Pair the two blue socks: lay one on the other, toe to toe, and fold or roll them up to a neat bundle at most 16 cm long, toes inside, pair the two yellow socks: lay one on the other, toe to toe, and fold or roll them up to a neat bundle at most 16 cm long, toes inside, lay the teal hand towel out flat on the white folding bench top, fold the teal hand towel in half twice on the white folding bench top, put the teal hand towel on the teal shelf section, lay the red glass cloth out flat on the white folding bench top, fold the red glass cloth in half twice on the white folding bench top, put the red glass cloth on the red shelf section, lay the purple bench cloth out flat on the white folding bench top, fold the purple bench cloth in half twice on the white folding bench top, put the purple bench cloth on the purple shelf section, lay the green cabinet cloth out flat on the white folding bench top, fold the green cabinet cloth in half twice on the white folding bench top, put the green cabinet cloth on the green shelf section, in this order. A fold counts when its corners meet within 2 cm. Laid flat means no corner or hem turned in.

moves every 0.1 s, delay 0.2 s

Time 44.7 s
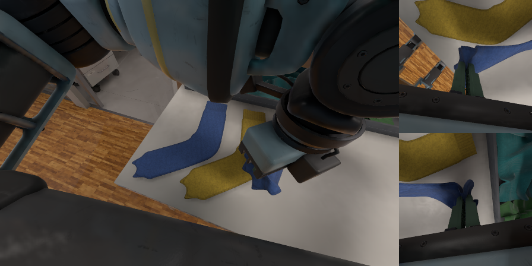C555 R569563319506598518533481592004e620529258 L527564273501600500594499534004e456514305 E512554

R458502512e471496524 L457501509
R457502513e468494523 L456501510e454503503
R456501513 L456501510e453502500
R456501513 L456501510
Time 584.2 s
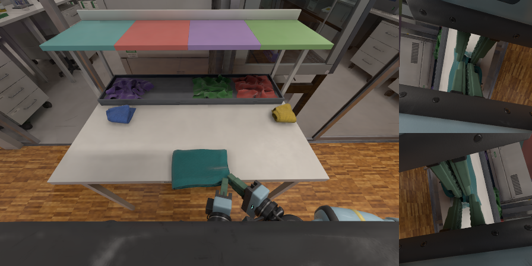C552 R526626298440525576499405531014e631583247 L523625295524530592500595469003e433620250 E500552

hold
R497496499
hold
R497496499
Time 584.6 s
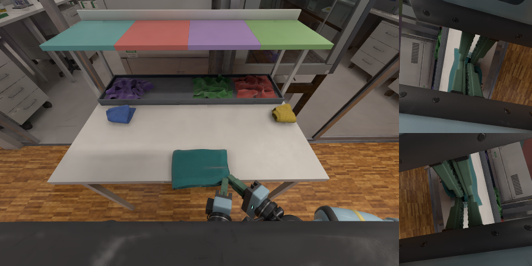C552 R526626298440525576499405531009e630583247 L524625295524530592500595469003e433620250 E500552

hold
L501505501
hold
hold
L501505501499501500500
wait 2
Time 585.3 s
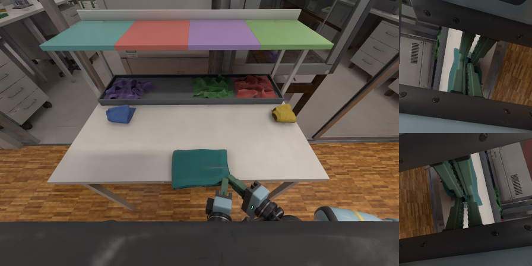C552 R526626297440525576500405531009e630583247 L524625295524531592500595469003e433620250 E500552

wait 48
L500505500498501501514
L500505500498500501508
L500504500
L499504500499500501513
L498504499
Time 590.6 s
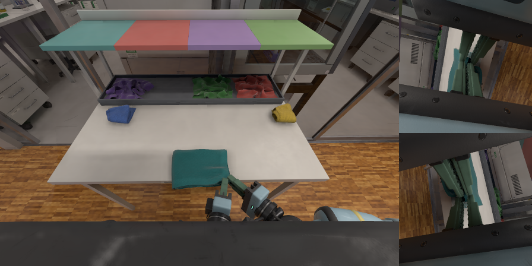C552 R526626297440525576500405531009e630583247 L523625295525530592500595469003e433620250 E500552

L498502499499500501507
L497500497
L496499494499500500504
L495499490
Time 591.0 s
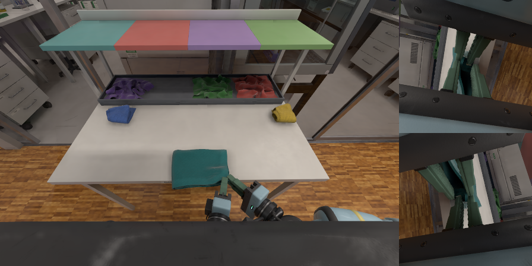C552 R526625297439524575500405531009e630583247 L523626294524531592499595468021e433620249 E500552

L495498488500500500505e498501498
L495498489
L495499492500500500510
L494502495
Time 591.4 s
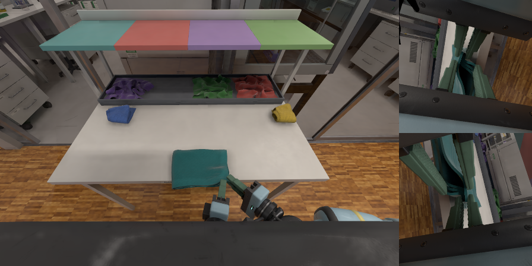C552 R526625297439524575501405531009e630583247 L521625291524532592499594467031e431621248 E500552

L492505497500500500510
L491508498
L491510498501500500509
L491510499
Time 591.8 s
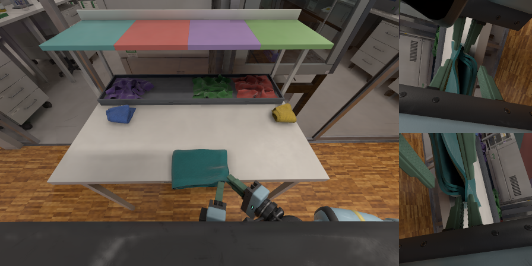C552 R526625297439524575501405530009e630583247 L518626288524532591499594467051e428621247 E500552

L491509500500499500505
L491507503499498501500
L492506507500497502505
L493504510500496502500
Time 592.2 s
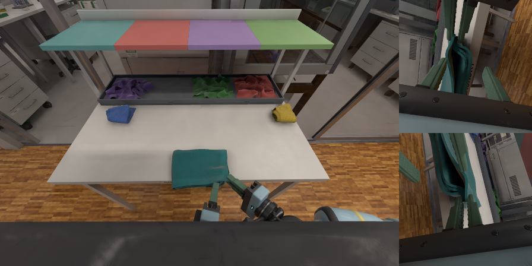C552 R526625297439524575501405530009e630583247 L514630288524532592499595468065e424621245 E500552

L494503513500495501500
L496500516
L498498516e499496511
L498497515
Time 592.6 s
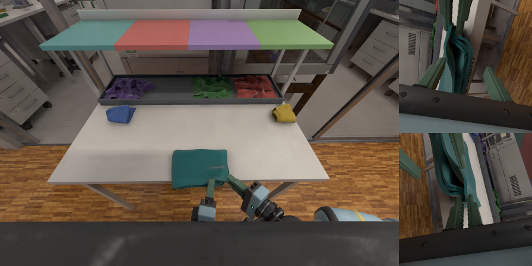C552 R526625297439524575501405530009e630583247 L511632292518532593499595468070e424621245 E500552

L498496512500500500494
L498495507
L499494502500500500493
L499493500
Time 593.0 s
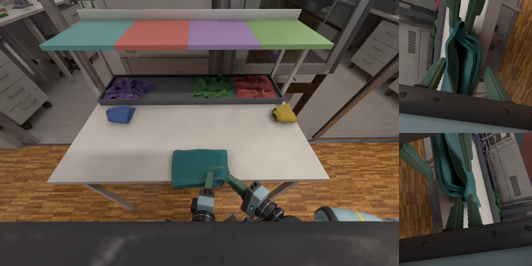C552 R526625297439524575501405531009e630583247 L510631298517532593499595467064e423619249 E500552

L499492499500500500494
L498492499
L498493500500500500495
L495493502
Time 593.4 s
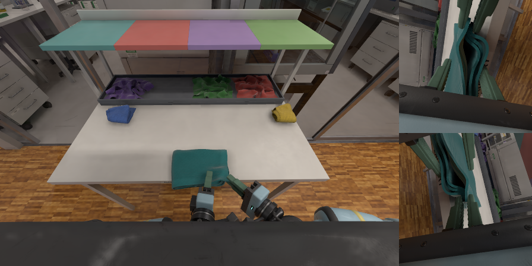C552 R526625297439524575501405530009e630583247 L510628298517532593499595467051e423619250 E500552

L492494504500500500495
L490495505
L492497504
L495498503
